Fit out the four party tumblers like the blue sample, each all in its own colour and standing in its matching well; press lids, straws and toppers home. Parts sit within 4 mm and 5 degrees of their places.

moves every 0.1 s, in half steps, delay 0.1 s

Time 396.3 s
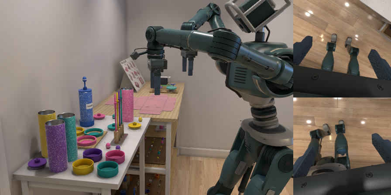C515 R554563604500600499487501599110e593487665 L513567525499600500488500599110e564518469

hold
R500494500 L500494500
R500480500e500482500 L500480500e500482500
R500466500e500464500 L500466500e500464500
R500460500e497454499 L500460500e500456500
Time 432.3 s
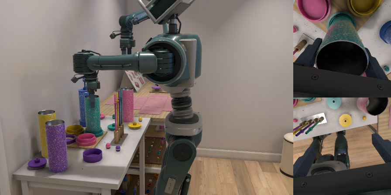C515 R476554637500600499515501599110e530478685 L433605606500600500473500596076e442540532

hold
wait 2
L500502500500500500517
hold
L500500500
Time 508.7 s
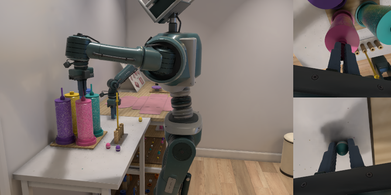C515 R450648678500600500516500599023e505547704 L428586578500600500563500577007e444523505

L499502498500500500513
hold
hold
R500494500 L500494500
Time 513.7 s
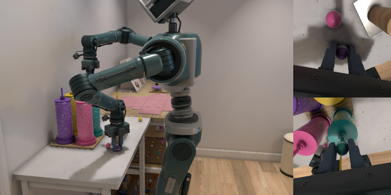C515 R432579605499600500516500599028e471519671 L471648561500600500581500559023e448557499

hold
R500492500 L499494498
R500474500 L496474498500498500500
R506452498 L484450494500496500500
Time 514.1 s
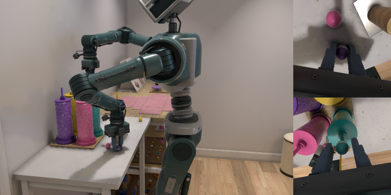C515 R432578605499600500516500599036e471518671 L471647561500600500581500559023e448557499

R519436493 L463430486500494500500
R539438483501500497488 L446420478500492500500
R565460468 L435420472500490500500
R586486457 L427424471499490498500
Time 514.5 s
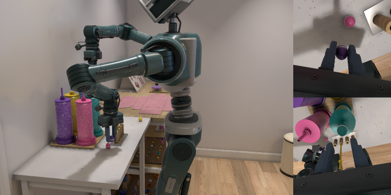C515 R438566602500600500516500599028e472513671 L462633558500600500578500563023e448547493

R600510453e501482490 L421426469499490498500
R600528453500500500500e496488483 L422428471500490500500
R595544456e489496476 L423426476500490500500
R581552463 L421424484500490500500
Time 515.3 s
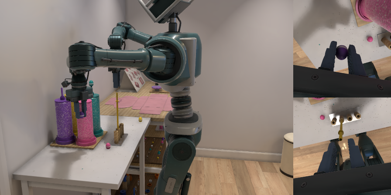C515 R468578589500600500516500599024e469512664 L430601551500600500568500573023e453528481

L438422544500490500500e480464551
R500500500 L442424554500490500500e479460563
L447428562500490500500e478468571
L450430570501490502500
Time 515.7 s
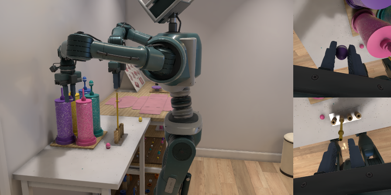C515 R468578589500600500516500599024e469512664 L417585560501600500563500578023e449521491

L452432573501492502500
L453438572500492500500
L455448571500492500500
L461468562501492502500
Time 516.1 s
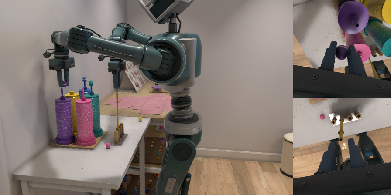C515 R468578589500600500516500599024e469512664 L407572575501600500558500582023e445516508

L474496540
L485516521
hold
hold
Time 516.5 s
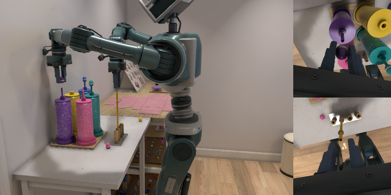C515 R468578589500600500516500599024e469512664 L402571583500600500556500583023e444517520

hold
R499514498 L498512501
R497532495 L498522504
R497552495 L499528503
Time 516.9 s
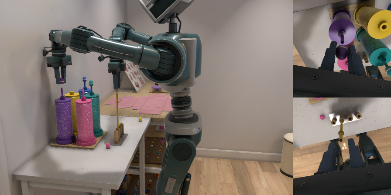C515 R468580588500600500516500599024e469513664 L402573583500600500556500583023e444517520

R498560497 L498526501
R500554500 L500522500
R500538500500500500476 L500518500
R500520500e497504495 L500516500
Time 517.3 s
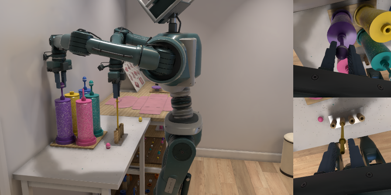C515 R467591588500600500516500599024e467519662 L402578583500600500556500583023e443520521

R500508500 L500514500
L500508500
hold
hold
hold
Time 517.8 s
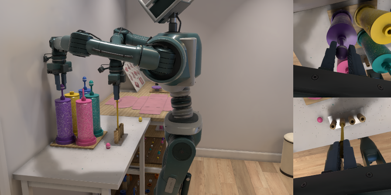C515 R467593588500600500516500599007e466519662 L402579583499600500556500583023e443521520

hold
L500504500499500498514
hold
hold
hold
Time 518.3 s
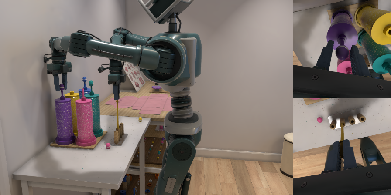C515 R467593588500600500516500599007e466519662 L401580583500600500556500583036e443521521

R500488500 L503488501
R500466500 L501470502
R500434500 L502450496500500500507
R502404499 L505438490
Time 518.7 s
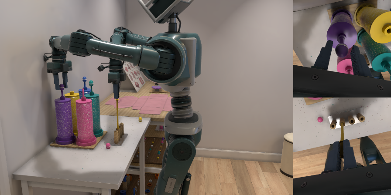C515 R467590588500600500516500599007e467518662 L402577583500600500556500583037e443520521

R500386500 L513446475
R497382499e524444504 L523470457
R486384500e524446501 L530502439e511488424
R474386500e521452496 L534530424500500500500
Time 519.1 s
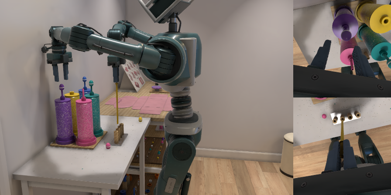C515 R467568588500600499516501599007e471508664 L404567579500600500556500583044e445515515

R456394502e515464490 L538546419
R438402504e509472485 L540554418
R419420507e500482478 L534548431
R404436509e495488473 L526536448
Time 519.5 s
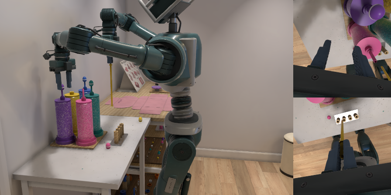C515 R458546588501600500516500599007e474500662 L412575562500600500556500583044e448516496

R394448515e491494468 L516522469
R392452524499500503500e492494465 L508510486
R396454533e499482465
R396452542e500480460 L500500500
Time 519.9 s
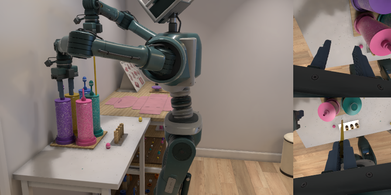C515 R438534591501600500516500599007e473498656 L416581555500600500556500583044e451519489

R399454550e494488454
R401460556
R411478557
R428506551
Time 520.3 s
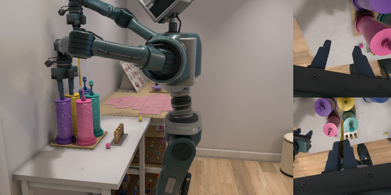C515 R417524601501600499516501599007e472495646 L416581555500600500556500583044e451518489

R447532536
R470548519
R486544509
hold
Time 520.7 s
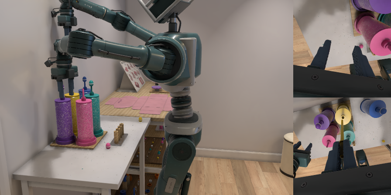C515 R406528608501600500516500599007e469500641 L416581555500600500556500583044e451519489

R500506500
hold
hold
R501506502
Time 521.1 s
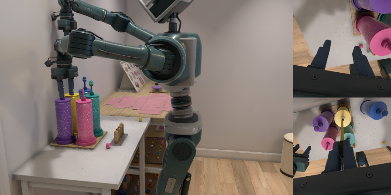C515 R406531608500600500516500599007e468501643 L416581555500600500556500583044e451519489

R502514503
R501518502
R501518502
R500516500
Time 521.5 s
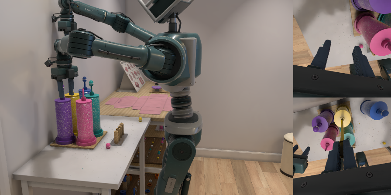C515 R406534609500600500516500599007e468502645 L416581555500600500556500583044e451519489

R500516500
R500510500
hold
hold
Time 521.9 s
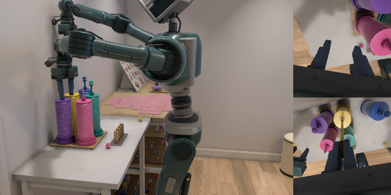C515 R406537609500600500516500599007e468503647 L416581555500600500556500583044e451519489

R500520500
R500542500
R498572501
R498590501
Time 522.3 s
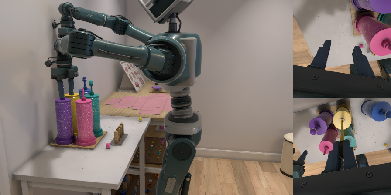C515 R406542609500600500516500599007e467504649 L416581555500600500556500583044e451519489

R500602500
R500604500
R499604498e493540519
R498602501
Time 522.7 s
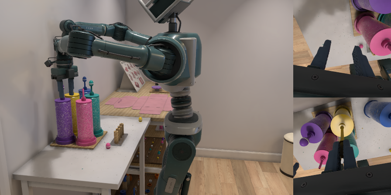C515 R406563609500600500516500599007e466513655 L416581555500600500556500583044e451519489

R500596500
R498582501
R498558501
R500538500
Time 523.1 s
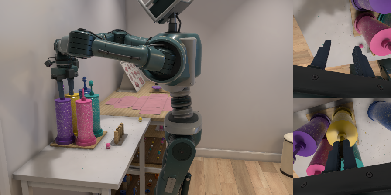C515 R406582609500600500516500599007e464522657 L416581555500600500556500583044e451519489

R500524500
R500520500
R500512500
hold
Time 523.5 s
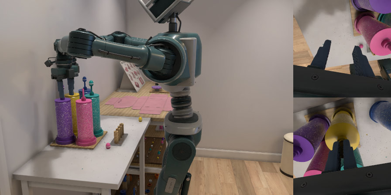C515 R406586608500600499516501599007e464525658 L416580555500600500556500583044e451519489

R498510501
hold
R498502501
hold
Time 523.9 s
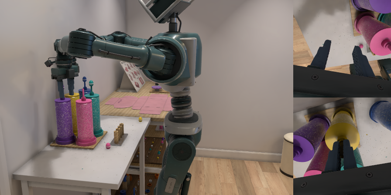C515 R406586608500600499516501599007e464525657 L416581555500600500556500583044e451519489

hold
R500502500
R500500500500500500500
hold
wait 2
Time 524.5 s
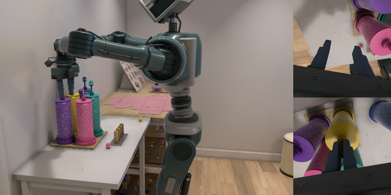C515 R406586609500600500516500599007e464525657 L416581555500600500556500583044e451519489

R500500500500500500514
R500500500500500500513
hold
hold
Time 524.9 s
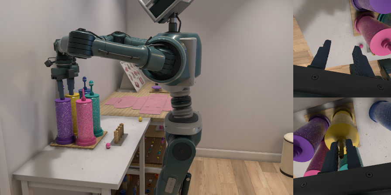C515 R406586609501600500516500599020e464525657 L416581555500600500556500583044e451519489

hold
R500490500
R500472500501500502523
R501450502501506502500
R505432504501516502500
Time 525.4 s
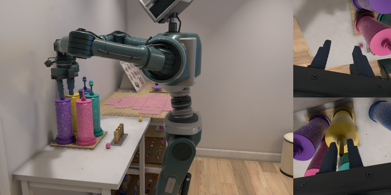C515 R406584609500600500516500599022e464523657 L416581555500600500556500583044e451519489

R516430511499526503500
R532440520500534504500
R547464529503538505500
R556488536503538505500
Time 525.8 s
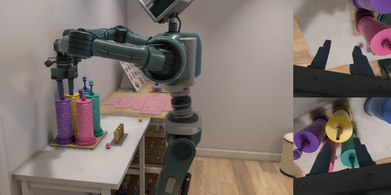C515 R409570611498600500532500595043e467516661 L416581555500600500556500583044e451519489

R558510539502538503500
R559520541502540503500
R558528539504540502500
R557530537504540502500
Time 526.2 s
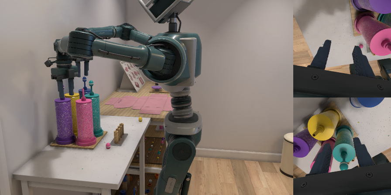C515 R420570619494600504557500582043e474513674 L416581555500600500556500583044e451519489

R556534536504538502500e534496542
R554536537504538502500
R553538535504540502500
R550538534504540502500
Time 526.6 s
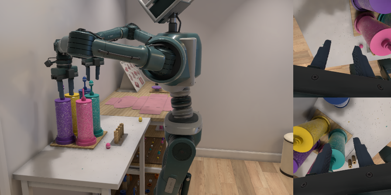C515 R432577627493599508577500563043e481513683 L416581555500600500556500583044e451519489

R553542535506538501500
R552542533506538501500
R552542533506538501500
R552542533506540501500
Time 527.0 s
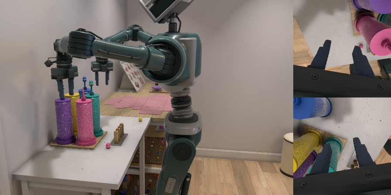C515 R443585634494599513592500539043e486516689 L416581555500600500556500583044e451519489

R550542534504538500500
R550544534506538498500
R552544533506540498500
R551542532507538500500
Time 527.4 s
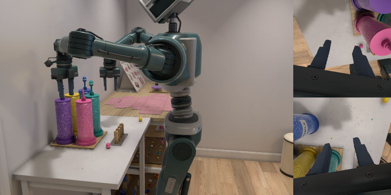C515 R453594641498598518599500513043e491519695 L416581555500600500556500583044e451519489

R551544532506538498500e522514519
R551544532506538498500
R551544532506540498500
R551544532506538498500
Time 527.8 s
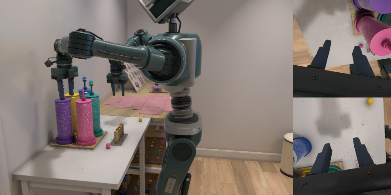C515 R464603648504597522599500485043e495523698 L416581555500600500556500583044e451519489

R553546531505538497500
R552544529505538497500
R552546529505538497500e536542522
R550546530505540497500
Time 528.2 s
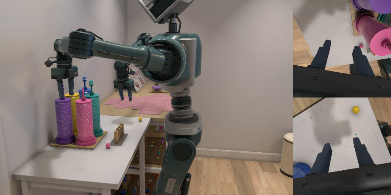C515 R474613655512596524591500458043e501529703 L416581555500600500556500583044e451519489

R550546530505540497500
R547546529505538497500e538534516 Le499500498
R549550528504538495500e539536513 L500500500
R546552528504538495500e534532509
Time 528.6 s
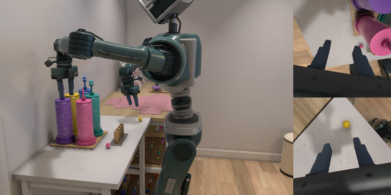C515 R485623661520595523575500434043e509537707 L416581555500600500556500583044e451519489

R537552521503530498500e523520507
R526548514502518499500e513522501
R514534508502508499500e506516501
R505516504e506514501
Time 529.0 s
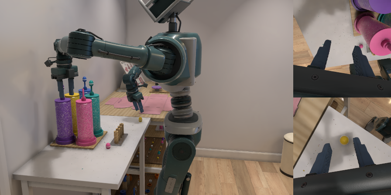C515 R493633665527594520560500420043e514542708 L416580555500600500556500583044e451519489

Re500502500
hold
hold
R500504500
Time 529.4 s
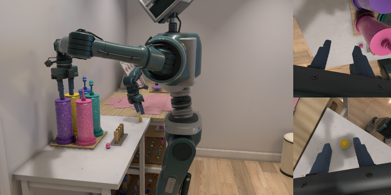C515 R493635666528594520559500419043e514543708 L416580555500600500556500583044e451519489

R502524499
R502544496
R501554497
R499550498
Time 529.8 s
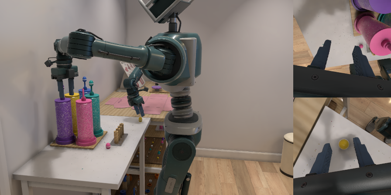C515 R494640666528594520559500419043e512545707 L416581555500600500556500583044e451519489

R500530500
hold
hold
R500500500500500500468
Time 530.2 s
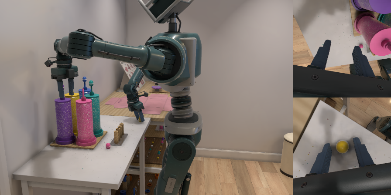C515 R494647665528594520559500419043e509549706 L416581555500600500556500583044e451519489

hold
R500502500
hold
hold
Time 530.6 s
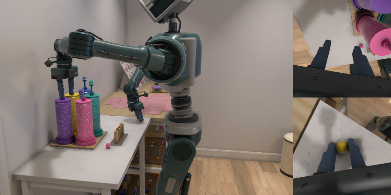C515 R494647665528594520559500419024e509549706 L416581555500600500556500583044e451519489

hold
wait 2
R499478498500498500500 L504484500500496500500
R496450498498494501500 L513472499500490500500
R490418495498484501500 L529484498500478500500
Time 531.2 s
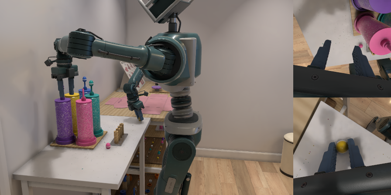C515 R493644665527594520560500420023e510548706 L417579555500600500554500584044e451519488

R482400490500474500500 L544510495498470501500
R469392482502470499500e490458499 L551532494498464501500e512498478
R458394475502470499500e472458494 L551542494500462500500
R446400468501468497500e457460485 L552548496500460500500
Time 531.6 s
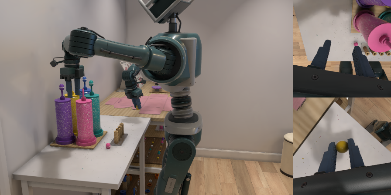C515 R489623662523594525573500431023e513541708 L426581554499600499534501594044e453517485

R439406463501468497500e442460475 L551550498500460500500
R431412459500470500500 L550550504500460500500
R426420455500470500500 L548550508500462500500
R422426452500470500500 L547550515500462500500
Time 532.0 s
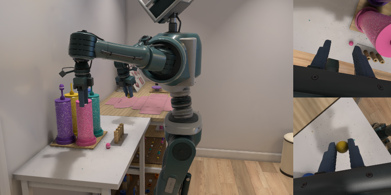C515 R476604654517594529586500449023e502532704 L436591554500600500507500600044e454520483

R417428448500470500500 L545552519500460500500
R416434447500470500500 L543550523500460500500
R414438446500470500500 L542550525500460500500
R411442445499470503500e444462438 L540550526501460502500
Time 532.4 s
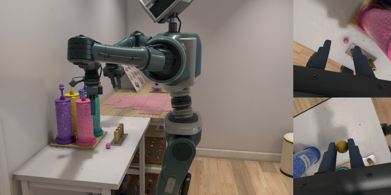C515 R459590643511594532595499469023e488525694 L446602558500600499479501598044e451523486

R410444444499468503500 L537552529501460502500
R410446444501468502500 L533556526500460500500
R409448442500470500500 L529558524500460500500
R406450441498470501500 L523562518501460502500
